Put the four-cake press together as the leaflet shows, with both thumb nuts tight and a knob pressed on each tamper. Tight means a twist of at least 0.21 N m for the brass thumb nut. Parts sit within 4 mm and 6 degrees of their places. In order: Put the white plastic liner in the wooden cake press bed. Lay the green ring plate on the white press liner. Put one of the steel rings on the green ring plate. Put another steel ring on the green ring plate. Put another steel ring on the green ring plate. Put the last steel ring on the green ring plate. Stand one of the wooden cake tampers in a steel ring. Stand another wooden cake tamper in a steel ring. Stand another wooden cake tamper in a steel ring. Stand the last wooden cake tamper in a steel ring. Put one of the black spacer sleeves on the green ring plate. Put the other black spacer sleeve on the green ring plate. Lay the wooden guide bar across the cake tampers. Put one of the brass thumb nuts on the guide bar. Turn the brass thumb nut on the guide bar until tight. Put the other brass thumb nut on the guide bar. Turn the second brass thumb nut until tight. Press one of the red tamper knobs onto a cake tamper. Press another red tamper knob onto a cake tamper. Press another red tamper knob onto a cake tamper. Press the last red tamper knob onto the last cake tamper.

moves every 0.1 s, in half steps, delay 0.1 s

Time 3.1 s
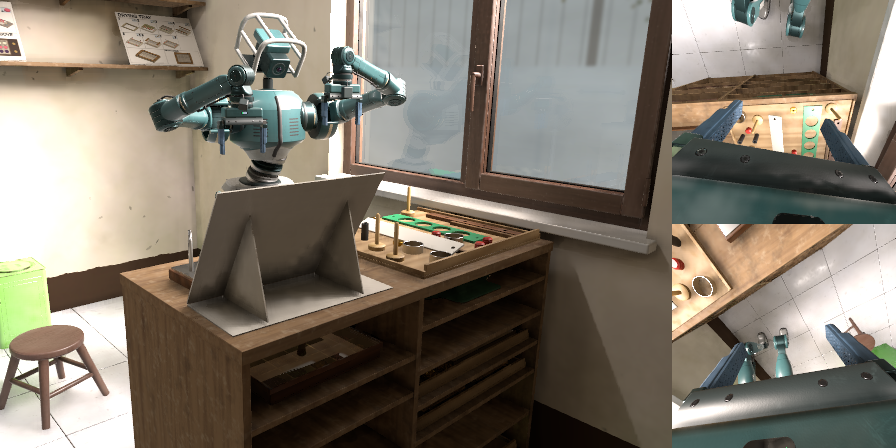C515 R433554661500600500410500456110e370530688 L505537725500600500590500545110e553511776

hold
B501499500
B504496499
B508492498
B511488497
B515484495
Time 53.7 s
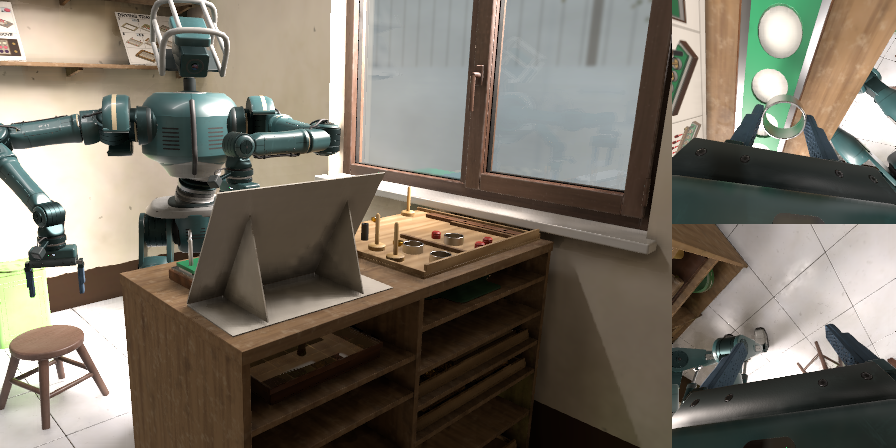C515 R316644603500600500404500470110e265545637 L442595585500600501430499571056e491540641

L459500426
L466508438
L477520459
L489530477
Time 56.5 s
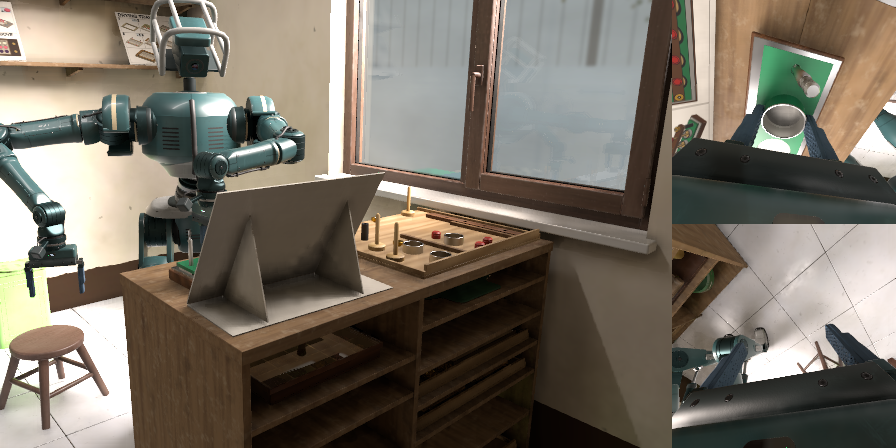C515 R316644603500600500404500470110e265545637 L431605566500600500430500571056e470545630

hold
hold
L500508500
hold
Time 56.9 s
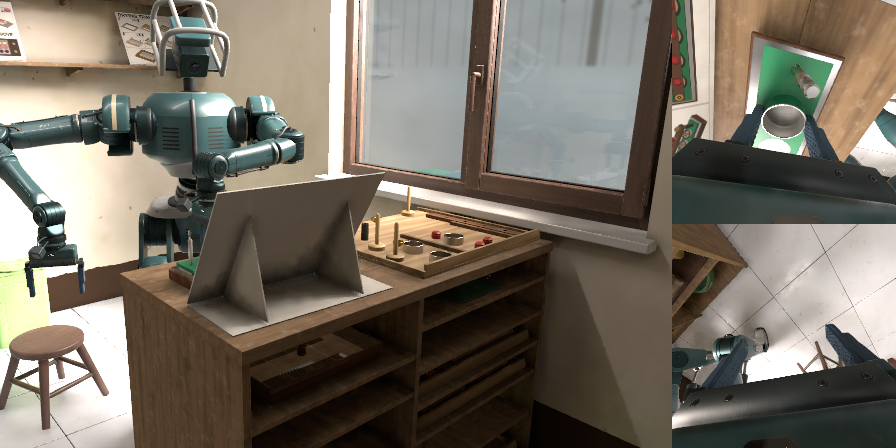C515 R316644603500600500404500470110e265545637 L431605566500600500430500571056e469545630

L503506503501500499500
L503506503503500497500
L503508503506500494500
L500506503507500493500
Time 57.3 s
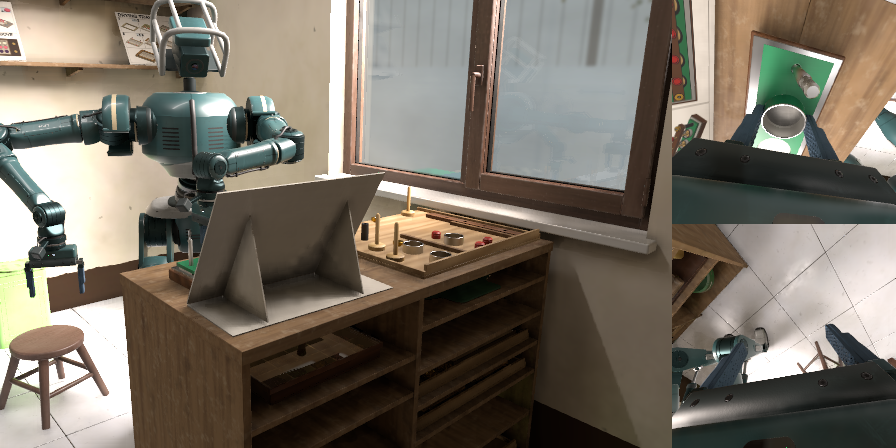C515 R316644603500600500404500470110e265545637 L431605566502600501430500572056e468545630

L500506503507500493500
L500506500507500493500
L500506500507500493500
L500508500507500493500
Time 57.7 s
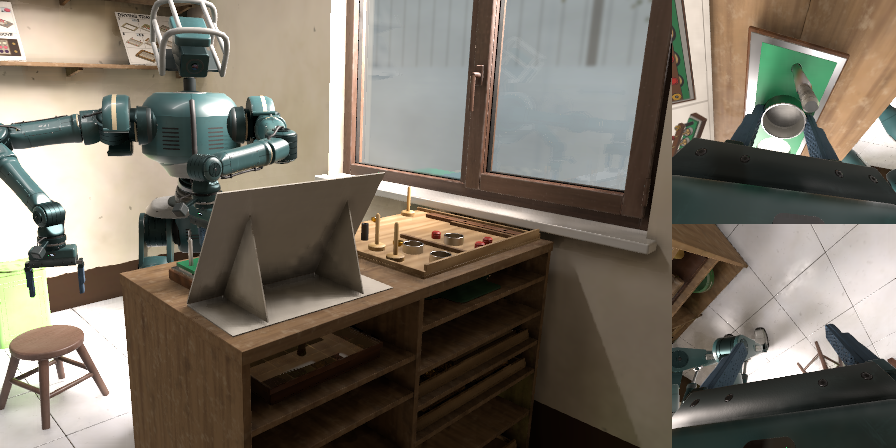C515 R316644603500600500404500470110e265545637 L431605566507600506430500572056e464544628

hold
hold
hold
L500504500
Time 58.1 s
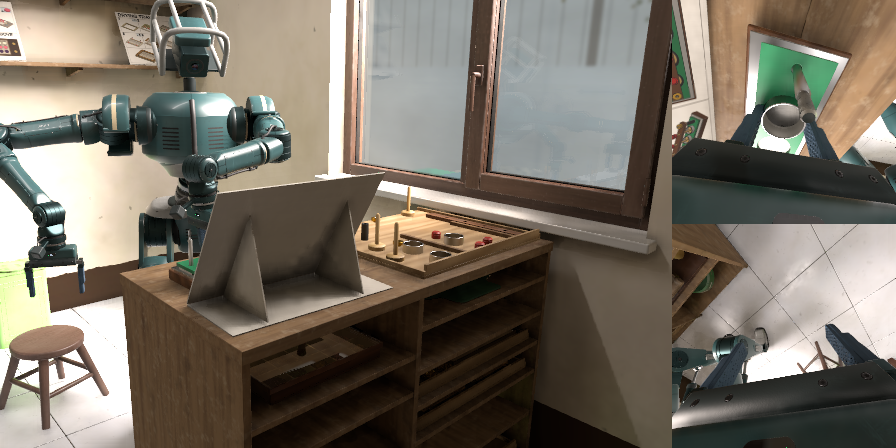C515 R316644603500600500404500470110e265545637 L431605566510599509430500572056e460544628

L500502500500500500514
L500500500500500500510
hold
L500498500
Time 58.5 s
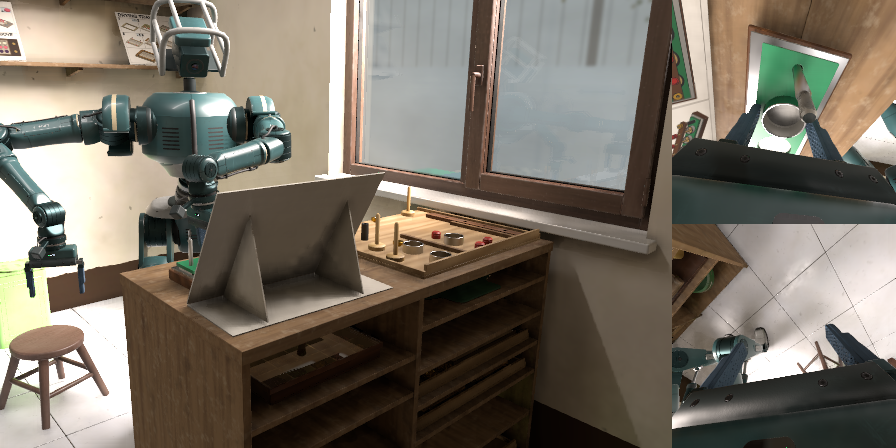C515 R316644603500600500404500470110e265545637 L431605566510599509430500571066e461544628

hold
hold
hold
L501486501
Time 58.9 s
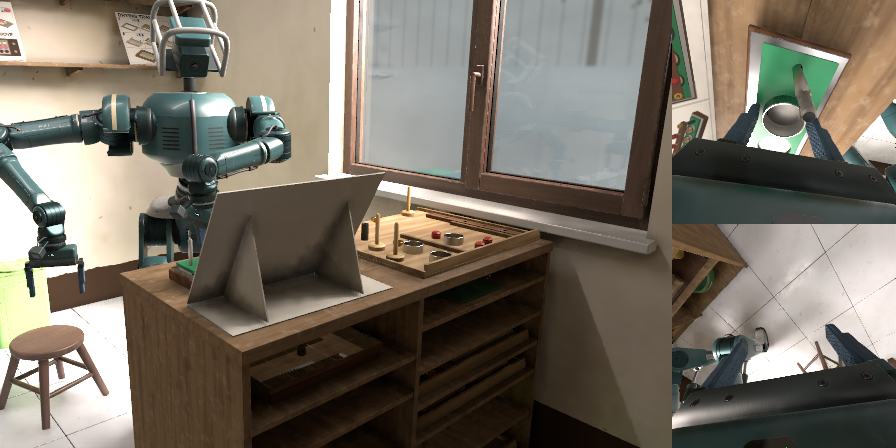C515 R316644603500600500404500470110e265545637 L431605566510599509430500572066e461544628

L500470503
L501450501
L504436502500498500500
L510418504500496500500
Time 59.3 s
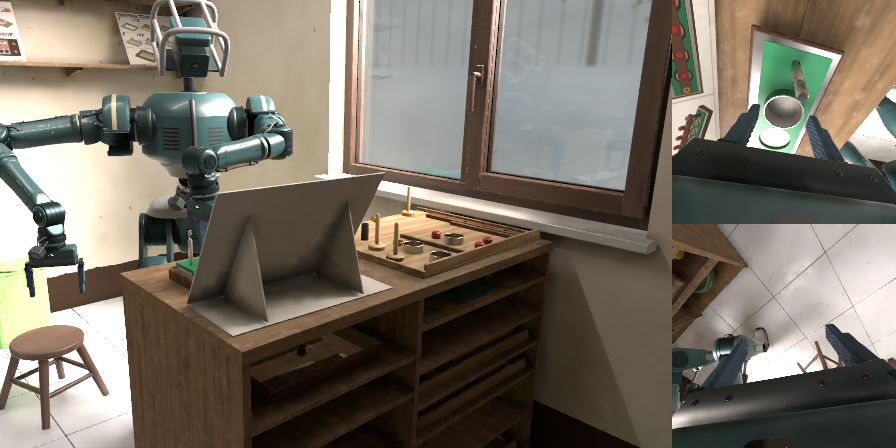C515 R316644603500600500404500470110e265545637 L431597567510599509430501571066e462539628

L520410509500494500500
L536422515500490500500
L556444521499488501500
L576472530499486501500
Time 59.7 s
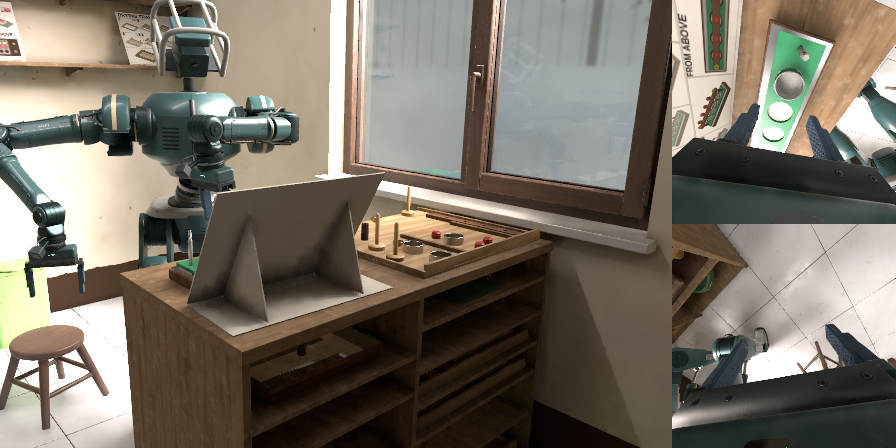C515 R315644603500600500404500470110e265545637 L436581569509599509427501568066e467532629

L588492537499484501500
L595502539499484501500
L597504537499484501504
L597502540499484501500
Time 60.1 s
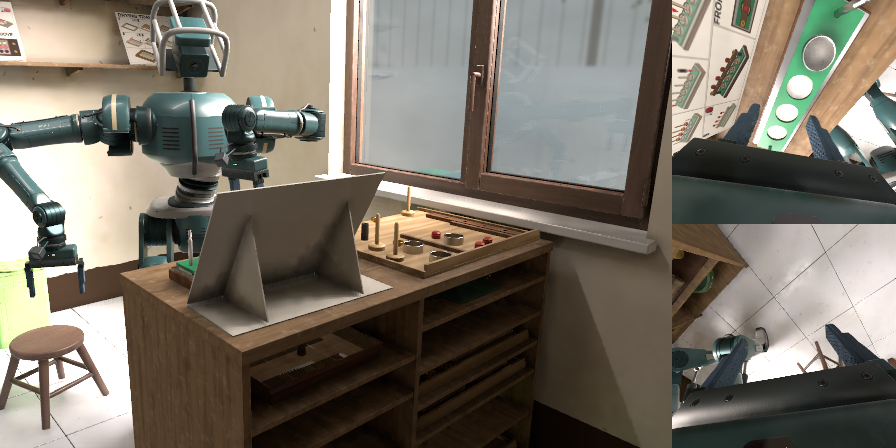C515 R316644603500600500404500470110e265545637 L454578576507599508420501560066e485531637

L598500542499484501497
L597498543499484501500
L595500544497484500500
L595502544497484500500
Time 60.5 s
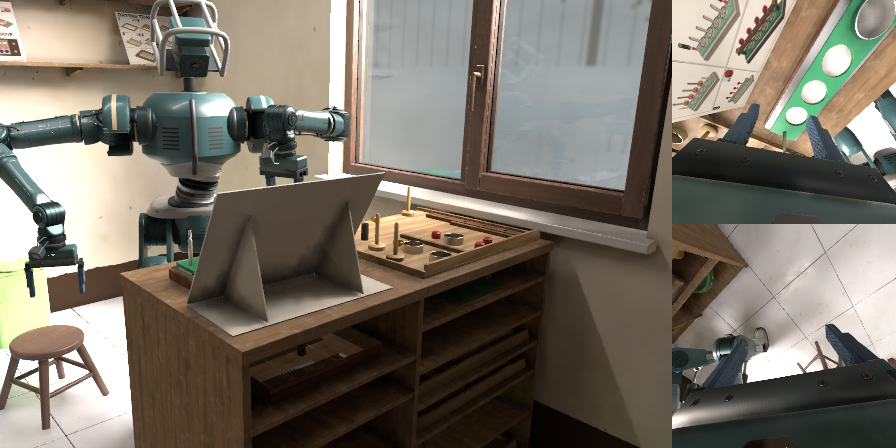C515 R316644603500600500404500470110e265545637 L475578585505600507413501549067e501532650

L597502546499484501500
L597500543499484501500
L597498543499484501500
L595498539499484501500
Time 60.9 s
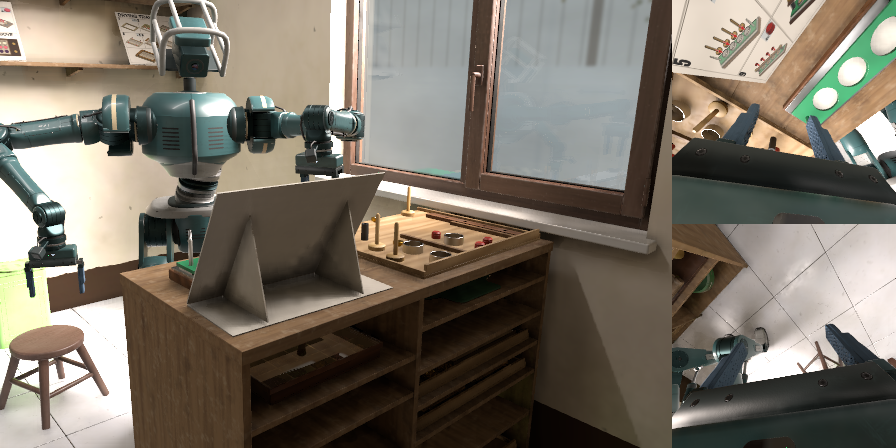C515 R316644603500600500404500470110e265545637 L498578596504600505407502537067e514533668

L595498536499482501500
L594498534497484500500
L593496536497484500500
L591496540497484500500
